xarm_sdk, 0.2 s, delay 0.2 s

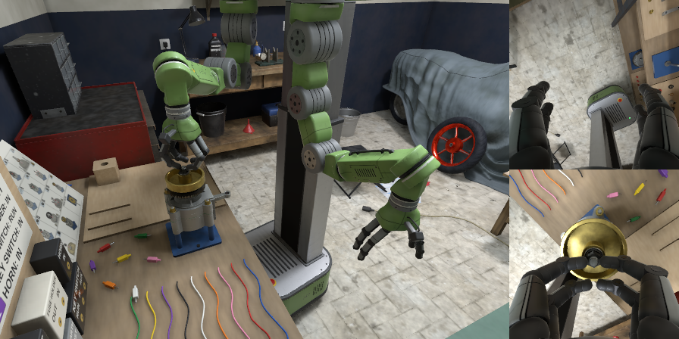R 471 153 233, 0 0 -100, 68 -73 0, 15, tips 19 -15 130, 18 15 130, -18 11 130, -18 -11 130. L 114 573 70, 0 0 -100, 85 -53 0, 126, tips 18 74 147, 18 -74 147, -18 -74 147, -18 74 147. Base. Camera 693 832 645, -47 -71 -52, -83 55 -1
right.set_servo_cartesian([471.4, 153.3, 233.0, -179.9, 0.0, 42.7])
right.set_gripper_position(98)
right.move_thumb(18.5, -15.4, 129.8)
right.move_index(18.4, 15.1, 130.1)
right.move_middle(-18.4, 10.5, 129.6)
right.move_ring(-18.4, -10.7, 129.6)
left.set_servo_cartesian([114.2, 572.9, 69.8, 180.0, -0.2, 58.3])
left.set_gripper_position(850)
left.move_thumb(18.4, 74.0, 146.6)
left.move_index(18.4, -74.1, 146.5)
left.move_middle(-18.4, -74.1, 146.5)
left.move_ring(-18.4, 74.1, 146.5)
base.move(0.0, 0.0, 0.0)

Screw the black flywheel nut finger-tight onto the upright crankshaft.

right.set_servo_cartesian([467.4, 161.7, 233.0, -180.0, 0.1, 13.3])
right.set_gripper_position(0)
right.move_thumb(18.5, -12.5, 129.0)
right.move_index(18.4, 9.3, 128.3)
right.move_middle(-18.4, 8.1, 128.2)
right.move_ring(-18.4, -8.2, 128.2)
left.set_servo_cartesian([114.2, 573.0, 69.9, 180.0, -0.3, 58.3])
